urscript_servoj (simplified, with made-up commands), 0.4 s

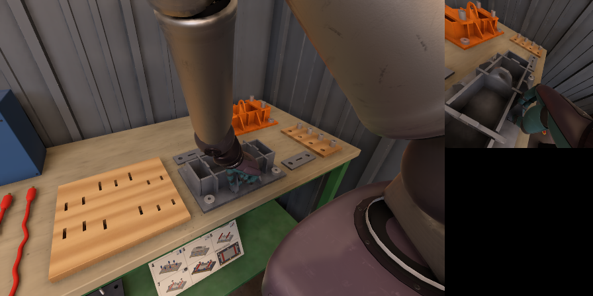R joints -53 49 -35 124 -24 19 143, 414 24 27, 20 9 -98, 3 -100 -9, 1, tips 15 38 124, 24 55 125, 6 55 125, -11 43 56, -22 41 51. Torso joints 771. Base. Camera 61 272 434, 71 -42 -56, -50 -87 1
servoj([-0.9214, 0.8612, -0.6059, 2.1702, -0.4146, 0.3323, 2.4924])
rq_move(251)
set_thumb([0.015, 0.038, 0.124])
set_index([0.024, 0.055, 0.125])
set_middle([0.006, 0.055, 0.125])
set_ring([-0.011, 0.043, 0.056])
set_little([-0.022, 0.041, 0.051])
set_torso([0.771])
set_base([0.000, 0.000, 0.0000])

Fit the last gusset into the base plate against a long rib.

servoj([-0.9769, 0.9303, -0.5765, 2.0709, -0.4198, 0.5526, 2.5246])
rq_move(255)
set_thumb([0.015, 0.050, 0.120])
set_index([0.023, 0.051, 0.123])
set_middle([0.005, 0.048, 0.121])
set_ring([-0.010, 0.043, 0.056])
set_little([-0.021, 0.040, 0.052])
set_base([0.000, 0.000, -0.0004])
